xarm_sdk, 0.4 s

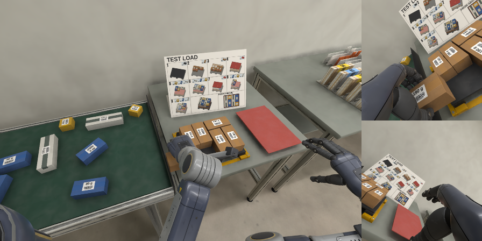R 432 -359 170, 64 30 -71, 64 30 71, 96, tips 15 -12 123, 21 106 124, 4 106 125, -13 107 122, -28 104 102. L 430 36 125, 16 8 -98, -90 -41 -17, 50, tips 15 -13 124, 22 -78 125, 5 -78 126, -12 -79 122, -28 -78 109. Base. Camera 112 8 642, 68 9 -73, 12 -99 0
right.set_servo_cartesian([431.7, -359.4, 170.5, 135.0, 0.0, 115.2])
right.set_gripper_position(850)
right.move_thumb(15.0, -12.0, 123.1)
right.move_index(21.1, 105.7, 124.2)
right.move_middle(4.0, 106.2, 125.3)
right.move_ring(-12.5, 106.7, 121.6)
right.move_little(-28.1, 104.4, 102.2)
left.set_servo_cartesian([429.9, 35.9, 125.1, -170.0, 0.3, -65.4])
left.set_gripper_position(444)
left.move_thumb(15.4, -13.1, 124.1)
left.move_index(21.7, -77.9, 125.4)
left.move_middle(4.6, -78.4, 125.7)
left.move_ring(-12.5, -79.0, 121.7)
left.move_little(-27.8, -78.5, 109.3)
base.move(0.0, 0.0, 0.0)

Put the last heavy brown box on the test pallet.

right.set_servo_cartesian([431.2, -360.1, 170.5, 135.0, 0.0, 115.2])
right.move_thumb(14.9, -11.9, 123.1)
right.move_index(21.1, 105.6, 124.2)
right.move_middle(3.9, 106.2, 125.3)
right.move_ring(-12.6, 106.7, 121.6)
left.set_servo_cartesian([429.7, 35.5, 126.1, -170.0, 0.3, -65.3])
left.set_gripper_position(308)
left.move_thumb(15.4, -25.2, 122.5)
left.move_index(21.3, -70.8, 124.6)
left.move_middle(4.8, -75.4, 125.2)
left.move_ring(-12.4, -77.3, 121.5)
left.move_little(-28.1, -79.1, 109.3)
base.move(37.8, -75.1, 0.0)
